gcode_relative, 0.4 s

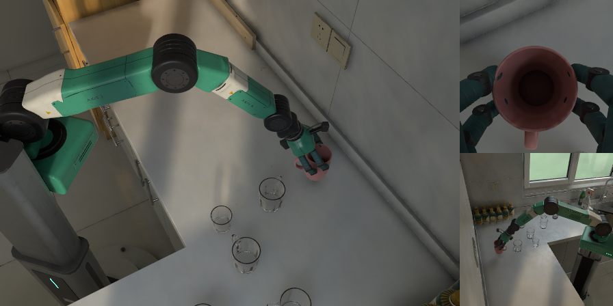R 323 -700 124, 20 -51 -84, -93 -36 0, 63, tips 19 -41 146, 18 39 146, -18 38 147, -18 -40 146. Camera -488 -673 1203, 57 17 -81, 28 -96 0

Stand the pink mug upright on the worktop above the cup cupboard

G91 G1 X64.4 Y70.9 Z2.0 A0.0 B0.0 C7.3 S48.4
